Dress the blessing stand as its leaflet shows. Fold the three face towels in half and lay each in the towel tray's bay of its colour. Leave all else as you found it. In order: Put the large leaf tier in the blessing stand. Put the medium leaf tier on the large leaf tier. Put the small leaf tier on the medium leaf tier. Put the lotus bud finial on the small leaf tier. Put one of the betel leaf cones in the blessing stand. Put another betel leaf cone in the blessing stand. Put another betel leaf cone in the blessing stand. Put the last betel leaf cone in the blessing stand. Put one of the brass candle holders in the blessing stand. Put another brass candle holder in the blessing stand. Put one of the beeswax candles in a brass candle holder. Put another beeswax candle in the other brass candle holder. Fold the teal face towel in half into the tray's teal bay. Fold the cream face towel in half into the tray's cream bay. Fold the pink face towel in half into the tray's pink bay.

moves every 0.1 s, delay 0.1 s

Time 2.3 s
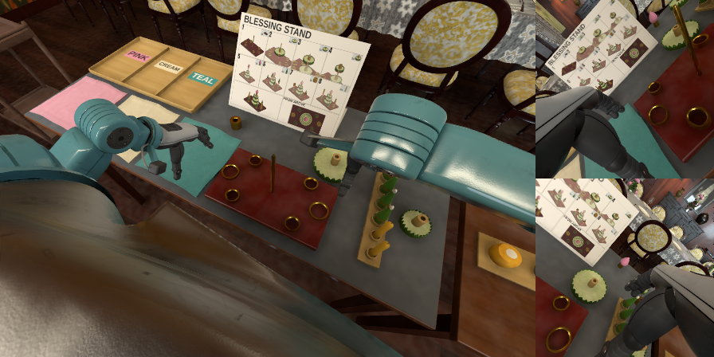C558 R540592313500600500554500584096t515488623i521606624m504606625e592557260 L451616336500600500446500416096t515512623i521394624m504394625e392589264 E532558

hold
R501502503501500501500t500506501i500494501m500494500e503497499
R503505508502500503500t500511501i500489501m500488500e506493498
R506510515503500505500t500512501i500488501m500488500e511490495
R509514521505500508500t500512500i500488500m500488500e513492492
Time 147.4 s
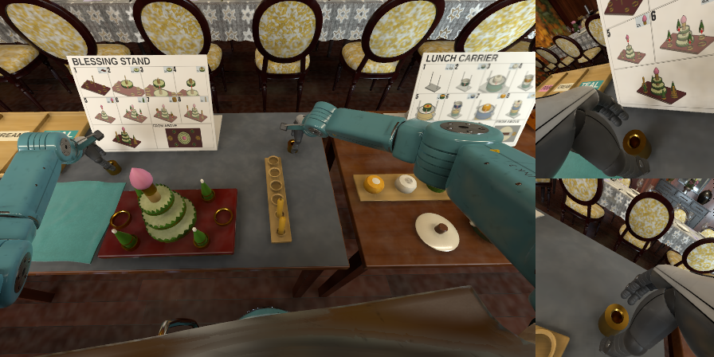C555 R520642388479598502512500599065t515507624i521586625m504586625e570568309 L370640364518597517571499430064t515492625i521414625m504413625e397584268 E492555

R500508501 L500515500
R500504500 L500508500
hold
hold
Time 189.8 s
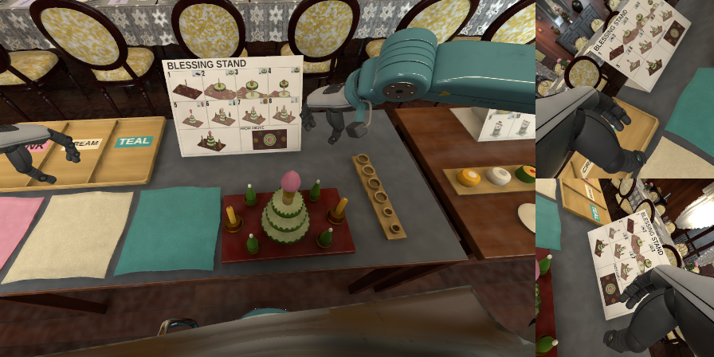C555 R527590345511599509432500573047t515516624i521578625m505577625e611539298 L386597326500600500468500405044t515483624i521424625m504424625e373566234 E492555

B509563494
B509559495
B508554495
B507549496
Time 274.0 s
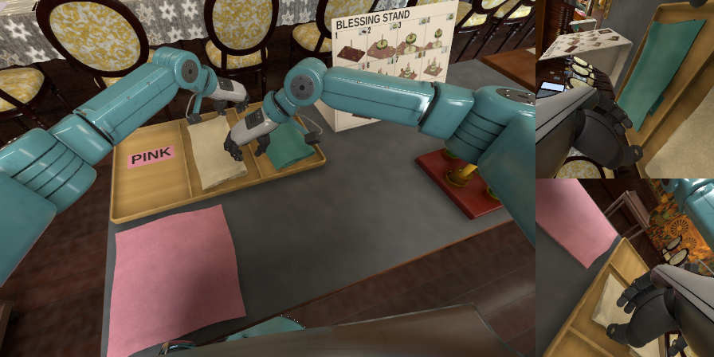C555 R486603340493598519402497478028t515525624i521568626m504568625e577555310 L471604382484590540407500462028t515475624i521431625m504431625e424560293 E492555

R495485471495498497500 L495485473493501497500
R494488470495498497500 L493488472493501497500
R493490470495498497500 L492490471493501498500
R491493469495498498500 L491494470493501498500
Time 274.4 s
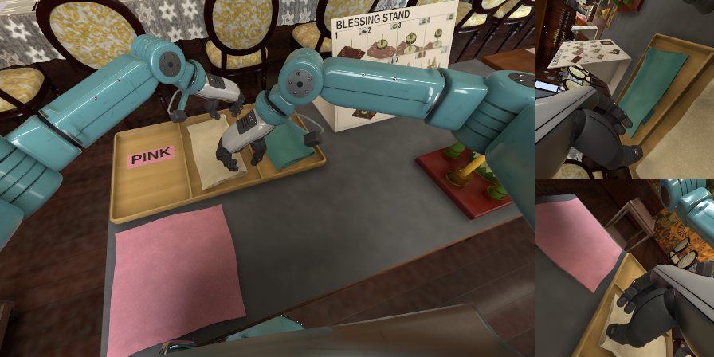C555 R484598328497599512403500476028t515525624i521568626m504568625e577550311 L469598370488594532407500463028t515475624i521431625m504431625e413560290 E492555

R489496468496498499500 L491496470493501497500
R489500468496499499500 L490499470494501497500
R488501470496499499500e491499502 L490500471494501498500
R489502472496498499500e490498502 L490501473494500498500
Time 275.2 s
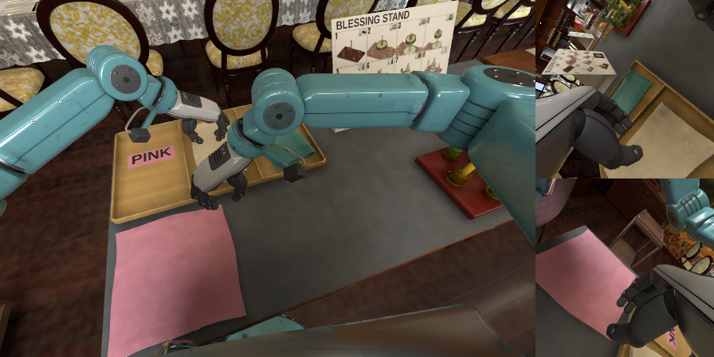C555 R476597305500600503404501472028t515525624i521568626m504568625e571550313 L462597348493598518406500465028t515475624i521431625m504431625e397563281 E492555

R499500498 L499501498499500499500
L500500500
hold
hold
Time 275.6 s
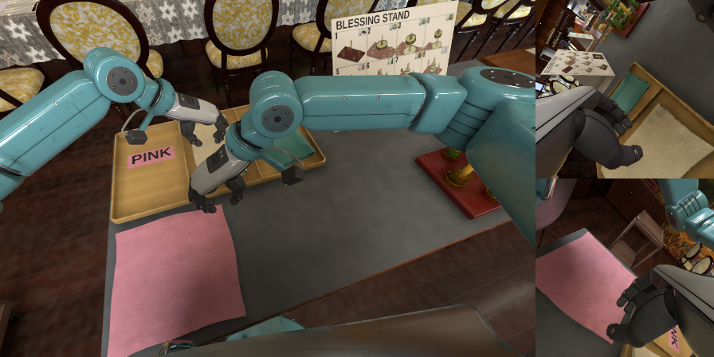C555 R476597304500600501404500472028t515525624i521568626m504568625e570550313 L462597346494598517406500465028t515475624i521431625m504431625e396563280 E492555

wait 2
B494507500
B484519501
B475530501
B470536502
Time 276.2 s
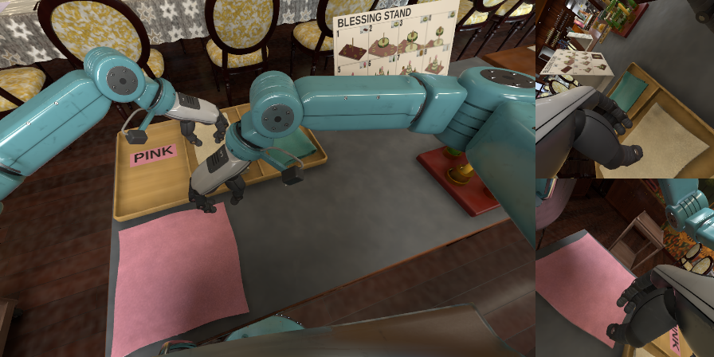C555 R475597303499600501404500472028t515525624i521568626m504568625e569550312 L462598346494598516406500465028t515475624i521431625m504431625e395563279 E492555

B470536502
B475530501
B484519500
B494507500
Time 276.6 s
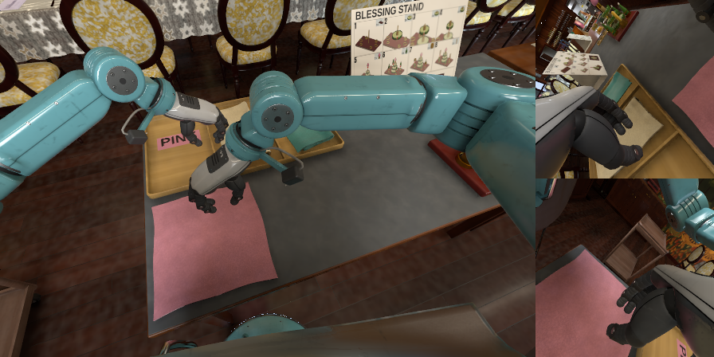C555 R476597304500600502404500472028t515525624i521568626m504568625e570550313 L462597347494598517406500465028t515475624i521431625m504431625e396563280 E492555

hold
hold
hold
hold
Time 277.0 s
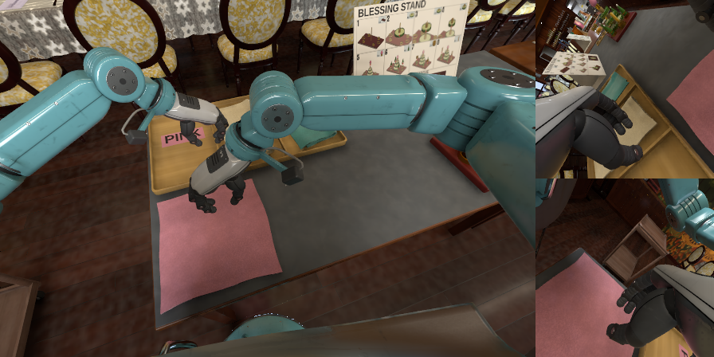C555 R476597304500600501404500472028t515525624i521568626m504568625e570550312 L462597346494598517406500465028t515475624i521431625m504431625e395563279 E492555

hold
hold
R499502496t500496500i500504500m500504500 L499502496499500500500t500504500i500496500m500496500
R498505491t500492500i500508500m500508500 L498505492t500508500i500492500m500492500
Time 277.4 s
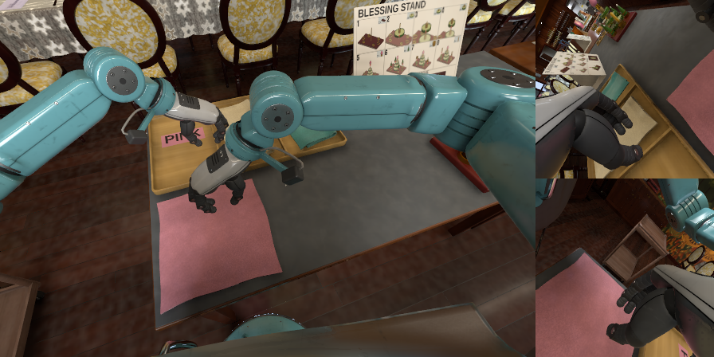C555 R476597304500600501404500472028t515525624i521568626m504568625e570550313 L462597346494598517406500465029t515475624i521431625m504431625e396563280 E492555

R496509486t500493500 L497509487497501499500
R495512482499499500500 L496512483496501498500
R495514479 L496514480496501498500
R495515478 L496515479496501499500
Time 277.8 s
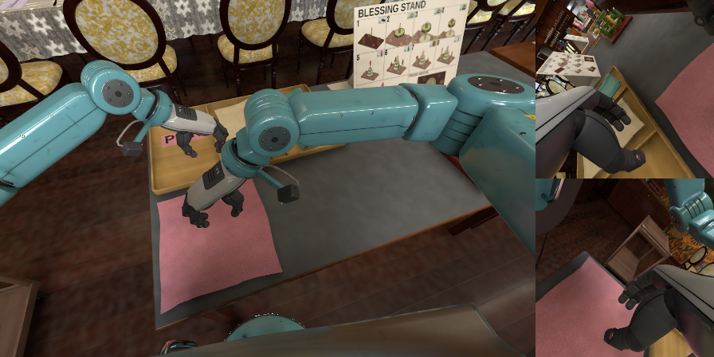C555 R474601297500600501404500471043t515518624i521576626m504576625e568552313 L460602340496599512406500466044t515482624i521424625m504424625e393565277 E492555

R495515477 L496515479495501499500
R496516478499500500500 L496516479495501498500
R497517478 L497517479495501498500
R498518479 L498518480496500499500
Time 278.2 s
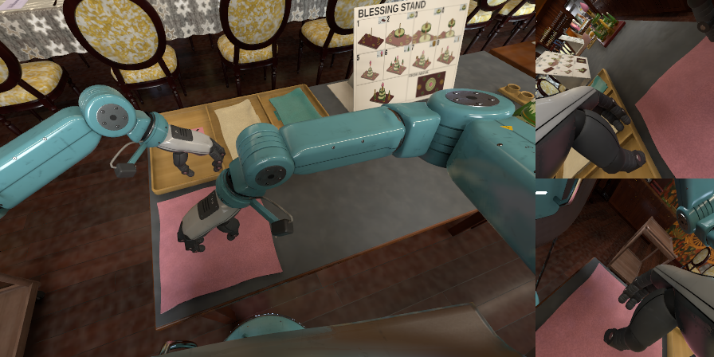C555 R472608288500600500404500471043t515518624i521576626m504576625e565557312 L459608331498600506405500467044t515483624i521424625m504424626e389568271 E492555

R499520480 L499519482496500499500
R500521483 L500521484496500499500
R500522487 L500522488497500499500
R501520492e498510496 L501520492
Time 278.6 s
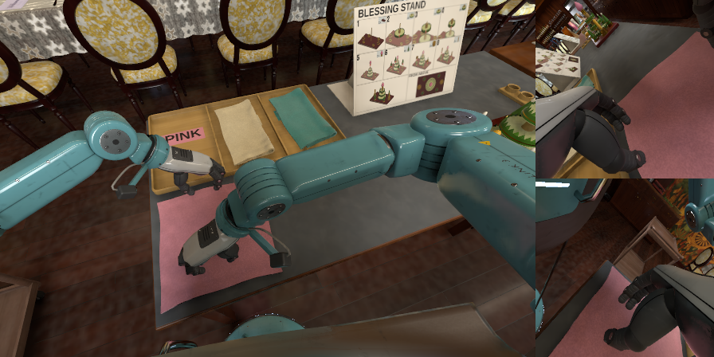C555 R472617280500600500404500471043t515518624i521576626m504576625e563563310 L459617323500600501405500467044t515483624i521424625m504424626e387572266 E492555

R501516496 L501516495
R501511498 L500511498
L500505500
hold
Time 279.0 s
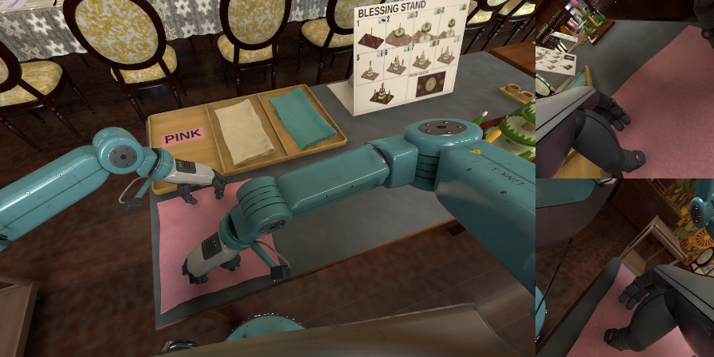C555 R472623278500600500404500471043t515518624i521576626m504576625e563567309 L459623322500600500405500467044t515483624i521424625m504424626e387574264 E492555

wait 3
R500501500 L500500500
R500502500 L500501500
R500503500 L500502500
R500503500 L500503500
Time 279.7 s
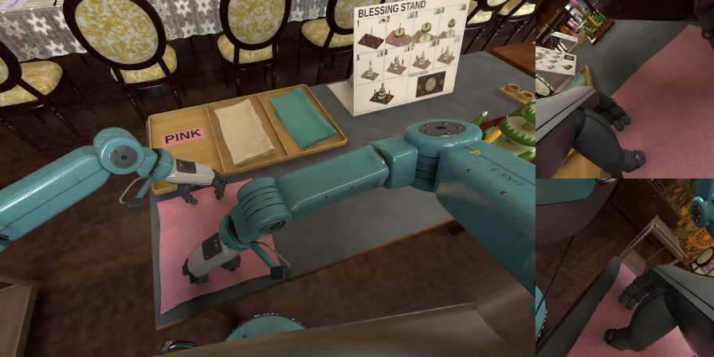C555 R472623278500600500404500471043t515518624i521576626m504576625e563568308 L459623322500600500405500467044t515483624i521424625m504424626e387575264 E492555

R500504500
R500504500 L500502500
R500504500
Rm500501501 L500502500
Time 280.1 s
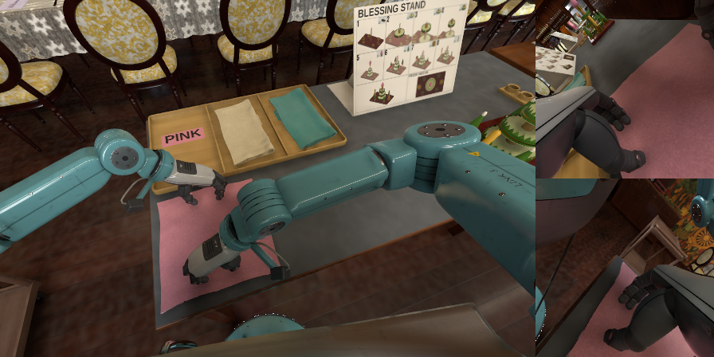C555 R472624278499600500404499471044t515517624i521576625m504576625e563568308 L459624322500600500405500467044t515483624i521424625m504424625e387575264 E492555

L500503500m500499500
hold
Ri500501500
Li501499500
Rt500501500
hold
Rm499502501
Ri500502500 Li500499501m500498501
Rt500505500i500496500m500496500 Lt500495500i500504500m500504500
Rm500495500 Li500505500
R500503501500500499500i500496500m500495500 Li500506500m500505500
R501503501t500501500i500495500m500494500 L499503499t500495500m500505500
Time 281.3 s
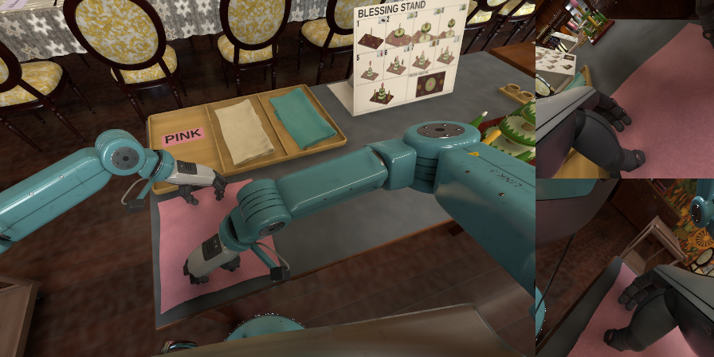C555 R472624278499600500404499471042t515517625i521574625m504574626e563568308 L459624322500600500405500467041t515482624i521426625m504426625e387575264 E492555

Ri500495500m500494500 Li500506500m500505500
Ri500495500m500494500 L499504500t500495500i500507500m500505500
Ri500494500m500493500 Lt500494500i500507500m500505500
R502504501i500493500m500499499 Lt500498500i500508500m500505500
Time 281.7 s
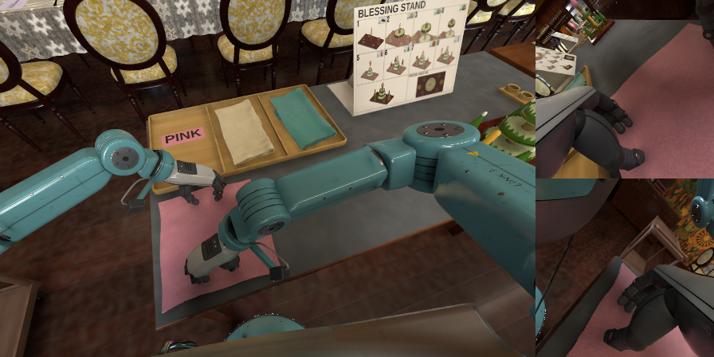C555 R472624278499600500404499471038t515517625i521571626m504570626e563568308 L459624322500600500405500467036t515481625i522430626m504430626e387575264 E492555

R502504501500500499500i500493500 Li500503499m500506500
Ri500492499 Lm500506500
Rt500505499i500495498m500497499 Lm500506499
Rt501509499i500492498m500495499 Lt500496499i499503499m500502499
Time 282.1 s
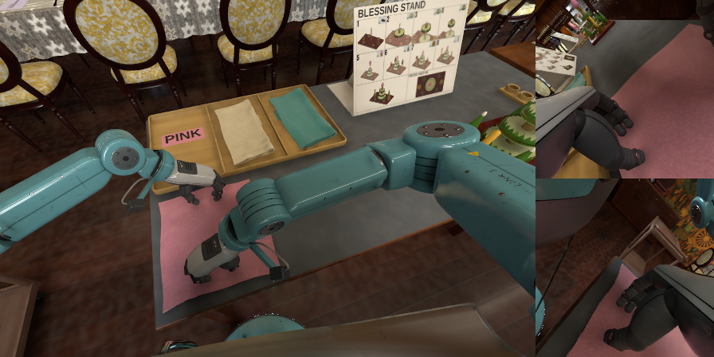C555 R472624278499600500404499471037t515517625i521569627m504570625e563568308 L459624322500600500405501467033t515481625i522432626m504434626e387575264 E492555

Rt501515498i500488497m500493499 Lt501489498i499507498m500504498
Rt502523495i499484495m500492498 L498503499t502480496i499513497m500506498
Rt502524493i499482494m500491497 Lt502472492i499517495m500509497
R501503500t502519494i499487496m501492498 L500502500t502476492i500514495m500508497
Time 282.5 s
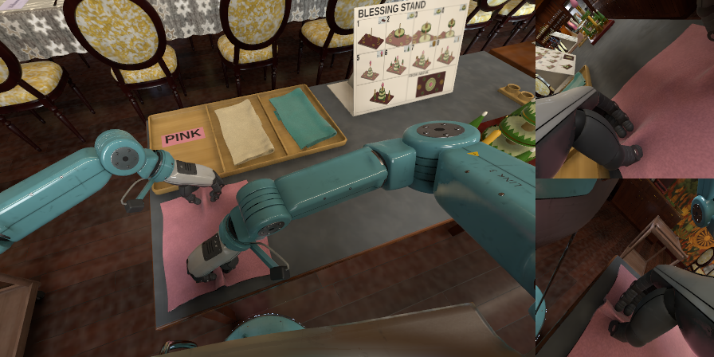C555 R472624278500600500404500471010t516534622i521556623m504563624e563568308 L459624322500600500405500467015t516470623i521441624m504438624e387575264 E492555

Ri500490497m501493499 Lt501484494i500511496m500507497
Rt501513495i500489496m500494499 L500502500m500506498
R501503500t501514495i499488496m500494499 Lt501487496i499511497m500506499
Rt501515495i499487496m500494499 L500502500t501486495i499511496m500505499
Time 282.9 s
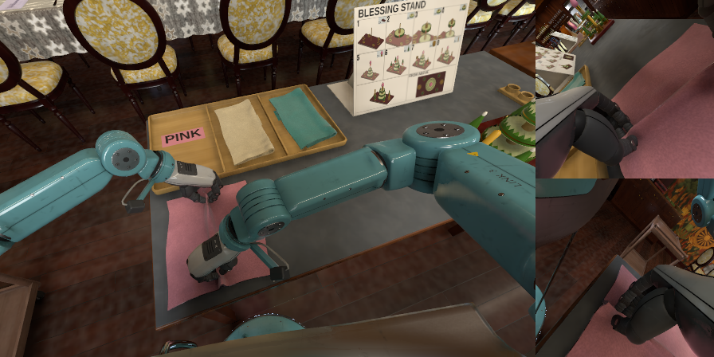C555 R472624278500600500404500471002t517538621i521554623m504556623e563568308 L459624322500600500405500467002t517461621i521444623m504444622e387575264 E492555

Rt501516494i499486495m500494498 Lt501485495i499512496m501506499
Rt502518494i499486495m500493498 Lt501484494i499513495m501506498
Rt501519493i498485494m500493498 Lm500506499
Rm500493498 Lt501483494i500514495m500506499
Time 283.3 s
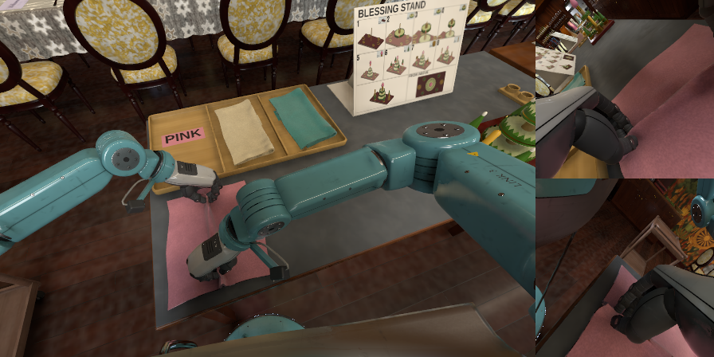C555 R472624278499600500404499471001t516537622i520552624m504554624e563568308 L459624322500600500405500468001t516461622i520445624m505447623e387575264 E492555

Rt502520492i500484493m501492497
Rt504521492 Lt501482493i500515494m500506498
R501501501i501483493 L499500500t501481492i498516493m500507497
R502496499i495485493m500493497 L499495500
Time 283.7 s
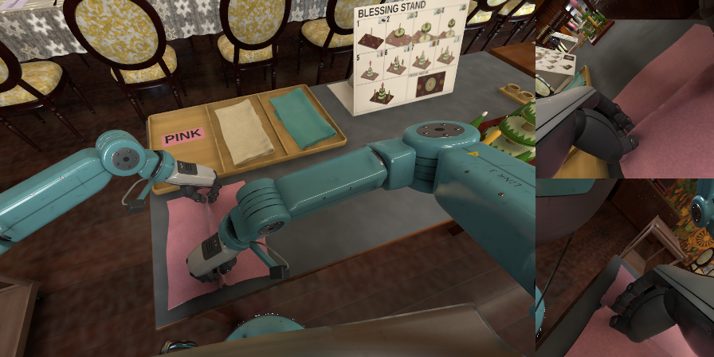C555 R472624279499600500404499471000t518536623i525550624m505552624e563568308 L459624322500600500405500468000t517461622i522446624m504448624e388575264 E492555

R501488500t501522491 L498487501t501480492
R499479501t503523491i500483493 L498478502
R498472502m501494498 L498472503
R497470503i499482492m501493497 L497469504
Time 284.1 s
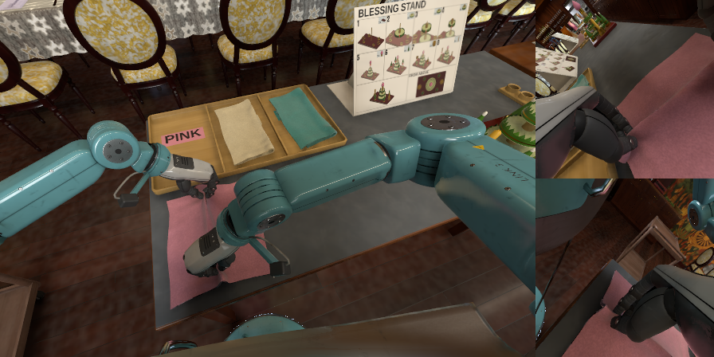C555 R472618279500600500404500471000t516536623i521551625m504551624e563565309 L459617322500600500405500467000t515461622i518445625m504449623e387573264 E492555

R495469505t502525490 L494468506
R494469507m500492497 L492469507i501517493
R493470508499500501500 L491470508
R492471510i497482492 L490470510
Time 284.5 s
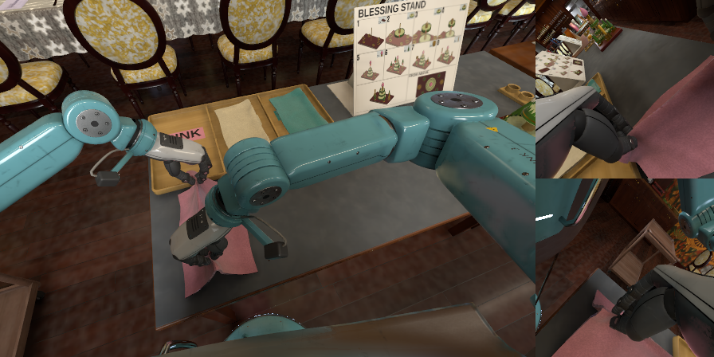C555 R470604281500600500404500471000t516536624i522550625m504550625e561558312 L456604324500600500405500468000t515461623i517445625m504449623e385568267 E492555

R490472511500500502500m501492496 L489471512t503479491m501507497
R488474513t502526490 L486473513
R485479515500501502500t502527489i497482491 L483478514501500501500
R481484517501501504500m500492496e490490502 L480483517504499502500
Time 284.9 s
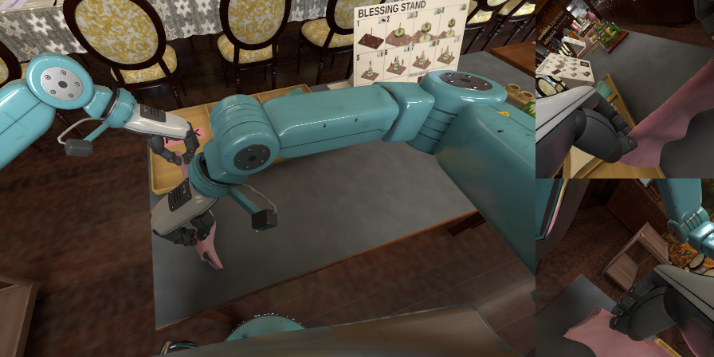C555 R465593286498600500404498471000t516535624i522550625m505550625e558552314 L451593329500600500405500468000t514462623i517446625m504449624e385563270 E492555

R479489519502502505500i497481491 L477489519505499502500i503517493
R477494520503502505500t502527489 L476494519506499502500
R476497520503502505500 L476497519506499502500
R476499520503502505500t502528489 L475498520506499502500t503478491
